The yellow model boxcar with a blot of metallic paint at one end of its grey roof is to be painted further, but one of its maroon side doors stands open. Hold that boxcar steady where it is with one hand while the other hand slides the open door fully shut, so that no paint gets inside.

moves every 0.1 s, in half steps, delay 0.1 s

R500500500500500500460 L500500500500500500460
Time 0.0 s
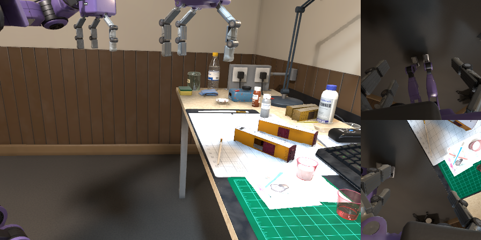C518 R510512396500600500577500436128e445429346 L434515476500600500577500436128e375486527

R506502501504506501460e506510493 L511502496499498496460e500494500
R518506502508516502460e515524485 L527504489496494491460e498482502
R530510504512526503500e525538477 L547508481493492484500e498472500
R538514506514530503460e529542478 L562512477492490480460e503474497
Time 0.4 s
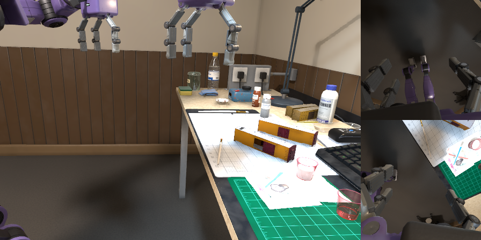C518 R514513397499600505569504428104e448434343 L439516474506600498579493439104e375483527

R544516505516532503460e529534488 L571514474492490480460e512494490
R547518508516534503473 L576514471490490478460
R549518509516536503500 L580516470490490478467
R549520509516534503500 L580518470490488478500
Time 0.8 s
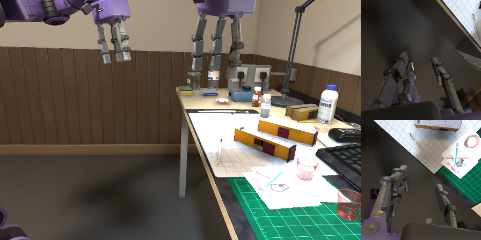C518 R524517398499598517548516414060e455441342 L456519468522597492581478446036e380484523

R550520507516534501500 L580518468492488478500
R548522506516534501500 L580518468492490478500e530538476
R548522506514534501500 L580518468490490478500
R548522506514534503500 L580520470491488476500
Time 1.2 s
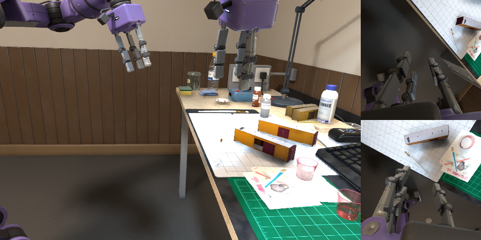C518 R534522400503596528524527407060e460446343 L473523461537592489581462455037e386491517

R547522508516534503500 L580522470491488476500
R547526508516534501500 L580522470490488478500
R546528506516534501500 L580524470492488478500
R544530505516534501500 L578526470493490476500e523530468
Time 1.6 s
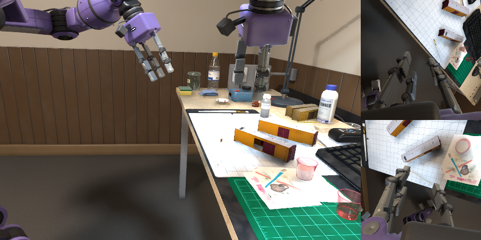C518 R545527401509592538499538408060e464452344 L491528455552584488577447465037e393497511

R544530505516534501500 L578526470491490476500e521530468
R541532507516534501500 L578526472490488478500
R542534505516534503500 L576532471490488478500
R540536504516534503500 L574534471490488478500
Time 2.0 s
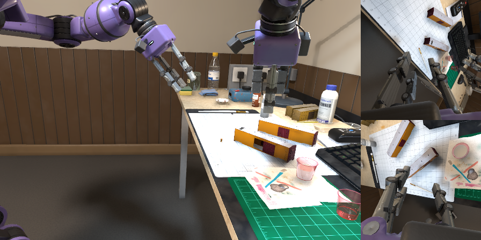C518 R554534402518587545475549416060e468457345 L508534448566574487570433475037e398504502

R536538506516534501500 L573538473492488478500
R532540505516534501500 L571540472493488476500e518540453
R528544504516534503500 L567546473491490476500
R524548503516534503500 L562554477490490478500
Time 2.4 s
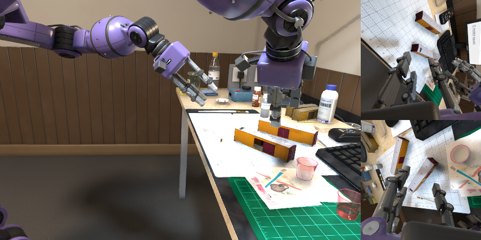C518 R561542403527583549456556430060e470461345 L521541443577563489561423483037e401510494

R520546504516534501500 L553556481490488478500
R512544501516534501500 L540558484492488478500
R506534499514532503500 L525552489492490480500
R502526500510526502500 L511542494494492482500e487548475
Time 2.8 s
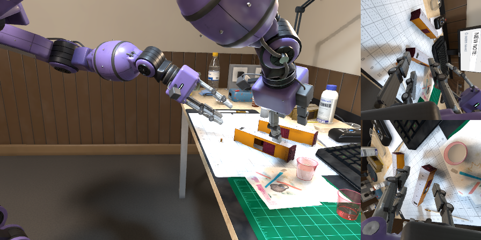C518 R565552404539577550437563453060e471465346 L532554439587549492548413494037e403525481

R502516502506516501500 L502528498496494489500e488532487
Le495516495
L500504500
hold
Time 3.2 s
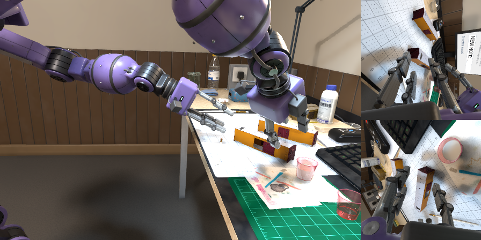C518 R565555404542576549434563460060e472465346 L533558439589544493544410497037e401529479

hold
R500504500 L510508500
R502510500 L529518500
R503516503 L539526498
R505522503 L539528498
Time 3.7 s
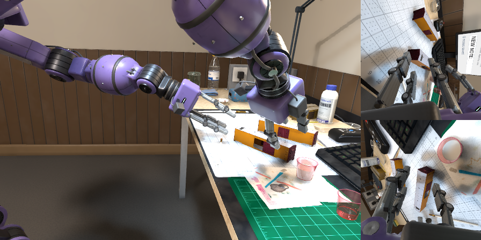C518 R565556404542576549434563459060e472466346 L537560439589544493544410497037e404527473

R507524506 L533526499
R509524508 L525520499500498498478
R510522512 L515510499
R512516513 L504504499500500500500
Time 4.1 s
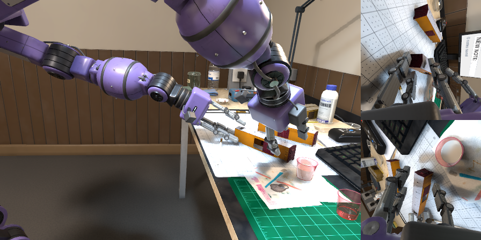C518 R567561406542576550434563459060e474471347 L543566439590544494544410497037e408524462

R512510513
R508506510 L500500500
R509504508
R510502510
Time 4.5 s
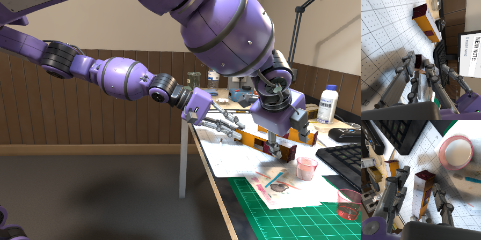C518 R569563408542576550434563459060e476475348 L544565438590543493543410497015e408523462

R505502513
R499502514
R495500515
R490500518
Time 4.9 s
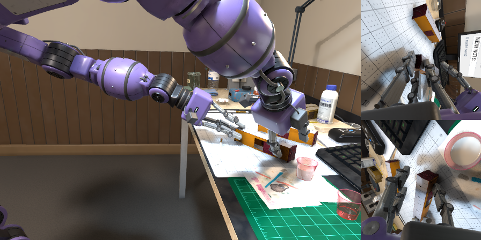C518 R569563411542576549434563459060e476476349 L544565438590543493543410497015e408523462

R486500519
R486500517
R486502517
R488502518
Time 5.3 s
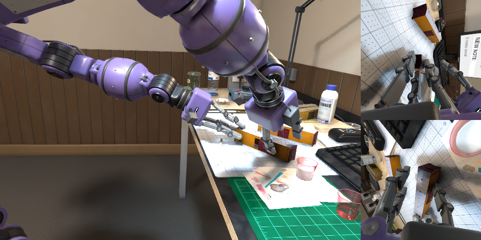C518 R567563414542576549434563459060e476475349 L544565438590543493543410497015e408523462

R488502516
R493500513
R496500507
R497500505
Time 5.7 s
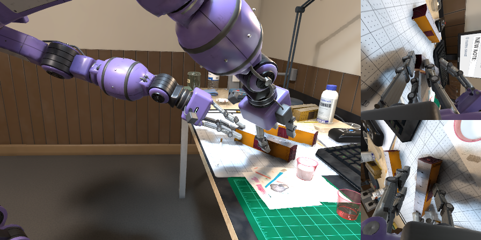C518 R564563417543576549434563459060e476474349 L544565439590543494543410497015e408523462

R497500503502500500500
R499500504
hold
R500500498
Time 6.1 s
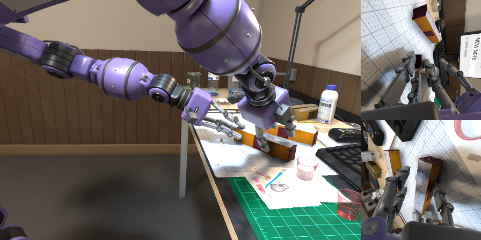C518 R564563417543576549434564459060e476474348 L544565439590543494543410497015e408523462

R500500490 L500508500500500502521
R497494483 L498504500
R494486482 L498500500
R489474483 L498498500
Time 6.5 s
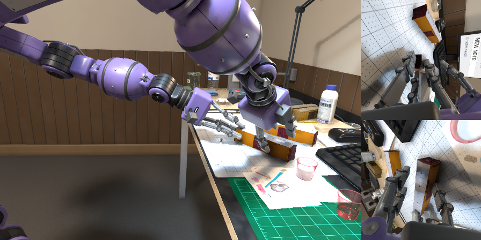C518 R563562415543575550434564460060e474471347 L544565439590543494543410497020e407524463

R488462481
R490452479 L489480502
R494446478 L474450505e486502565
R498444479e479470485 L461432510e480500582
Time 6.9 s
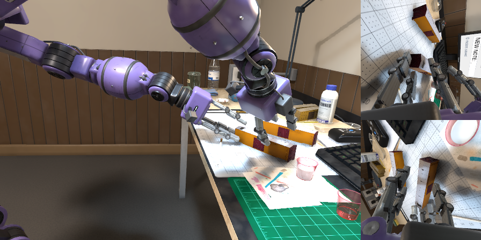C518 R561553411543575550434564460060e470463345 L542562439590544494544410497036e406524470

R500444480e479476483 L457430511e480496575
R502448480e481482486 L456434513e479494567
R504452480e484484488 L455434517e480490563
R503460484e488488491 L459444518
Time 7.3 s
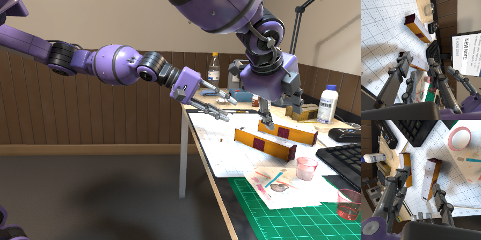C518 R561541406543575550434564460060e466458342 L532547441590544494544410497036e401523485

R502470490e491494492 L468458516
R504484493 L481476510
R503494497 L495490505
hold
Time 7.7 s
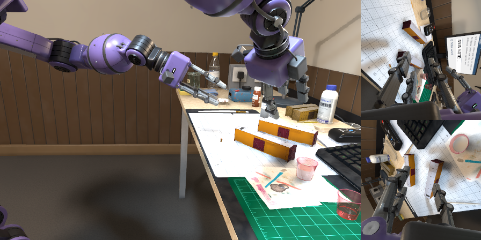C518 R562536404543576550434564460060e465457341 L526539444590544494544410497036e399522491

hold
hold
hold
hold
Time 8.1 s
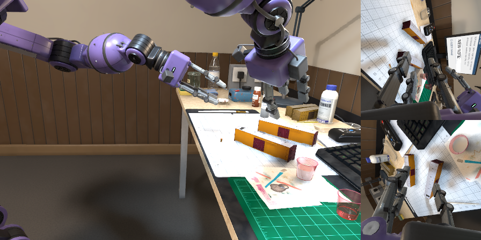C518 R562536404543576550434564460060e465457341 L527539444590544494544410497036e399522491

hold
hold
hold
hold
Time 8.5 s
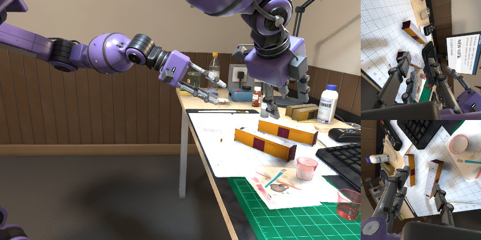C518 R562536404543576550434564460060e465457341 L527539444590544494544410497036e399522491

done
